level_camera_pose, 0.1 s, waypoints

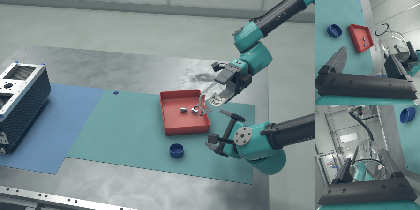R 178 672 946, -70 18 -70, 13 98 13, 70. L 157 730 824, -49 25 83, 44 -75 49, 94. Camera 881, -2 61 79, 100 4 0
R544668486430518430513598513070 L539682456451525583544425549094

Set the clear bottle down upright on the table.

R544668487430518430513598512060 L546678454452516586526409531094
